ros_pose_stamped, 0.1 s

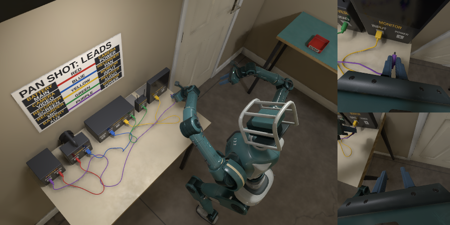R 434 -301 160, 55 27 -79, 44 -90 0, 38. L 603 -22 88, 61 0 -79, 0 -100 0, 11. Base. Camera 97 784 1316, 30 -47 -83, -74 -66 10
right_pose: {position: {x: 0.4340, y: -0.3014, z: 0.1600}, orientation: {x: -0.922, y: -0.212, z: -0.316, w: 0.072}}
right_gripper: {position: 0.0380}
left_pose: {position: {x: 0.6032, y: -0.0219, z: 0.0878}, orientation: {x: 0.946, y: -0.003, z: 0.324, w: 0.000}}
left_gripper: {position: 0.0110}
base: {forward: 0.0000, left: 0.0000, turn_left: 0.000}

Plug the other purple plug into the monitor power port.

right_pose: {position: {x: 0.4343, y: -0.3015, z: 0.1598}, orientation: {x: -0.922, y: -0.212, z: -0.316, w: 0.072}}
left_pose: {position: {x: 0.6322, y: -0.0289, z: 0.0608}, orientation: {x: 0.945, y: -0.003, z: 0.326, w: 0.000}}
left_gripper: {position: 0.0000}
base: {forward: 0.0000, left: 0.0001, turn_left: 0.000}
